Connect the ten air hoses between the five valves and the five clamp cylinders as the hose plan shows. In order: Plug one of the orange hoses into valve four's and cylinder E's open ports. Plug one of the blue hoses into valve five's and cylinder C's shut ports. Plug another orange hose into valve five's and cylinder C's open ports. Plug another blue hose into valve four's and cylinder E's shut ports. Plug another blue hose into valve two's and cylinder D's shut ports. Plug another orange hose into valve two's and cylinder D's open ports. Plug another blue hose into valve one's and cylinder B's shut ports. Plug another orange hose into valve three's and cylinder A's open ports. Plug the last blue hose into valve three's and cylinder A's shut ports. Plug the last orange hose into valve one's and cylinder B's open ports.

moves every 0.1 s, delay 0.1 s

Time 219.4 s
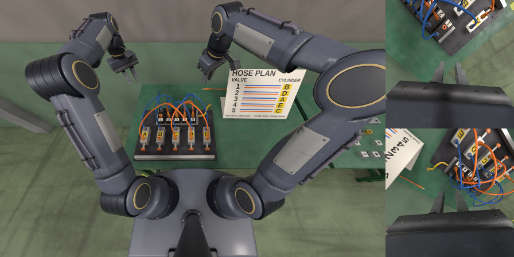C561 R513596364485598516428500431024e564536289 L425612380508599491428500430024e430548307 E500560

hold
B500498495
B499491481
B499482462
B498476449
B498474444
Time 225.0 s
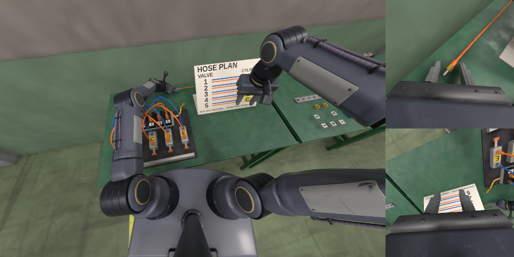C561 R549598334501599517400500504042e578532252 L467677439550564558576500435042e434600337 E500560

hold
L500499499500500500460
L500499499500500500460
L500499499500500500460
hold
L500499499500500500472
hold
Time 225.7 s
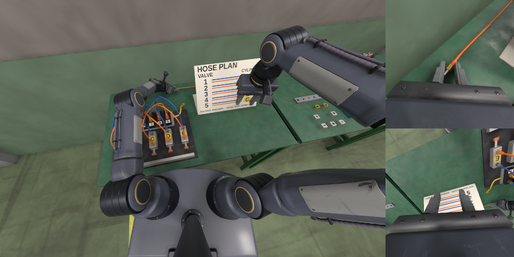C561 R549598334501599517400500504042e578532252 L467677439550565558576500435019e434600337 E500560

hold
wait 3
R496503497497498500500 L500496499
R492507494494497500500 L499491498500500501500
R488510493492496500500 L494485494498502503500
R488511492492496500500 L488480490494504505500
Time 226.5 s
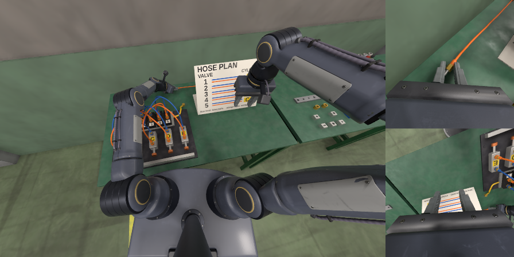C561 R547600333500599511400500501042e578532254 L466675439549565558576500435019e434599336 E500560

R488511492492496500500 L479475483490507509500
R489510492493496500500 L472470477487509513500
R492506494495497500500 L465468471484512517500
L460469468483513520500
L462473469484512519500
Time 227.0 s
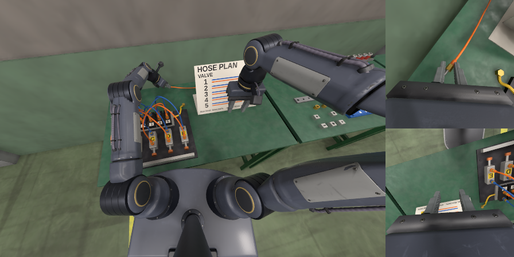C561 R542605330500600500400500495042e576532261 L453661429540584535565500424019e437587334 E500560

R500500499 L469478474487510517500
L478484481491507513500
L485490486494505509500
L492495492496503504500
hold
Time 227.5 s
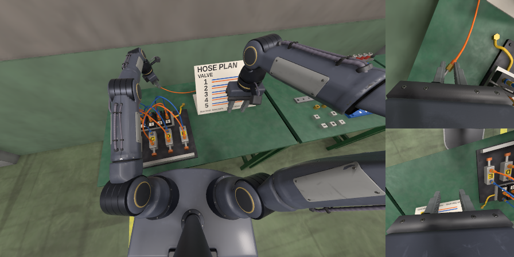C561 R542605330500600500400500495042e576532261 L440653419523596515554500416019e439583333 E500560

hold
hold
hold
B500501499
hold
B499501499
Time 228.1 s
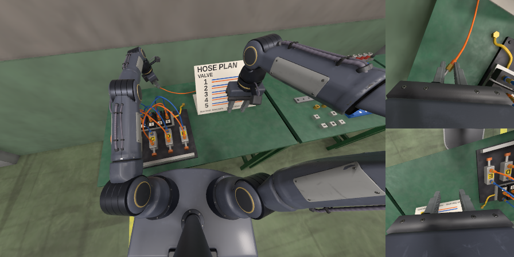C561 R542605330500600500400500495042e576532261 L440653419522596514554500416019e439584333 E500560

hold
hold
hold
hold
R504495501503501500500 L495501496501500499500
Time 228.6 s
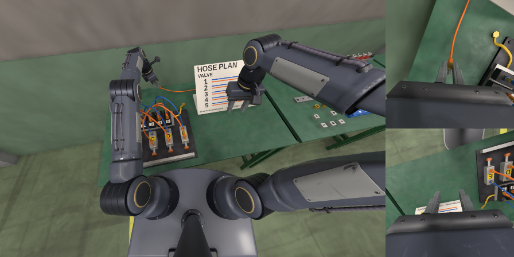C561 R542605330500600500400500495042e576532261 L440653419523596514554500416012e439584334 E500560

R508491504505503500500 L488502493503501497500
R511489505507504500500 L479505487504501495500
R511488506508504500500 L471507482505502493500
R512488506508504500500 L462511477506502490500
R511489506508504500500 L454513472507503488500
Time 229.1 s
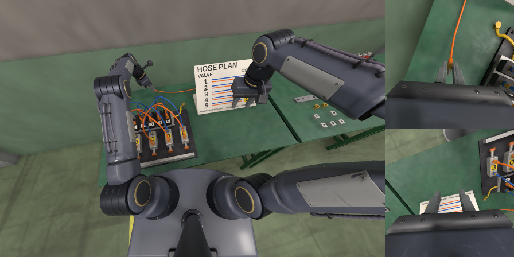C561 R546600333500600510400500500042e577532256 L430656413531593519552501414012e432578330 E500560

R507493503505503500500 L450514470507503487500
R503496500503502500500 L449514469507503487500
L447515468507503486500
L447515468507504486500
R500500499 L450516470507504487500
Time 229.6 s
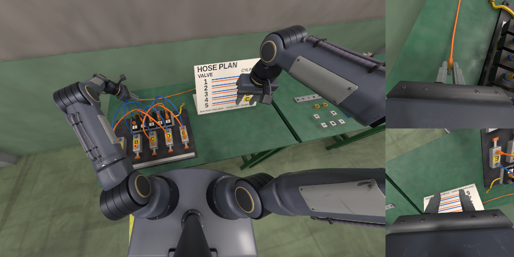C561 R549598335501599517400500504042e578532252 L404664398553580528547500412012e407579320 E500560

L454517472507503488500
L463517477505502489500
L470516481504502491500
L481515488503501495500
L489513492502500497500
